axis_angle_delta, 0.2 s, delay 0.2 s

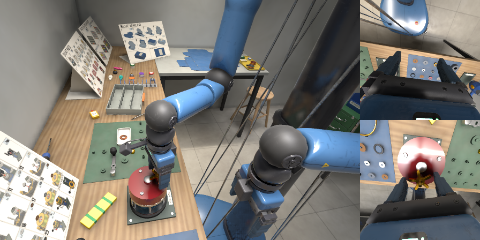R 351 33 144, 0 0 -100, 29 -96 0, 68. L 159 202 192, 0 0 -100, 0 100 0, 94. Base. Camera 407 399 645, -22 -76 -61, -97 21 9

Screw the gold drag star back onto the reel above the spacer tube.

right position: 0.0 0.0 -0.1; gripper: 2.8
left position: 0.0 0.0 0.0
